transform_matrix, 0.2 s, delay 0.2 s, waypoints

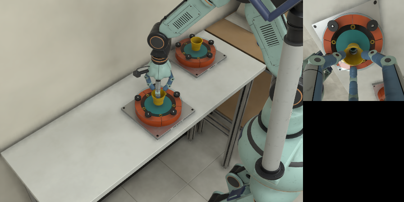R 401 137 959, 0 0 -100, 54 -84 0, 38, tips 0 -27 147, 23 14 147, -23 13 146. Base. Camera -186 945 1932, 42 -55 -72, -79 -61 1
matrix: 0.841 0.542 -0.002 0.401 0.542 -0.841 0.001 0.137 -0.001 -0.002 -1.000 0.959; gripper: 0.038; thumb: 0.000 -0.027 0.147; index: 0.023 0.014 0.147; middle: -0.023 0.013 0.146
base: 0.000 0.000 0.000

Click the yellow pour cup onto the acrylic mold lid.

matrix: 0.841 0.542 -0.002 0.401 0.542 -0.841 0.001 0.137 -0.001 -0.002 -1.000 0.955; index: 0.024 0.014 0.147; middle: -0.023 0.013 0.147
base: 0.000 -0.001 0.000
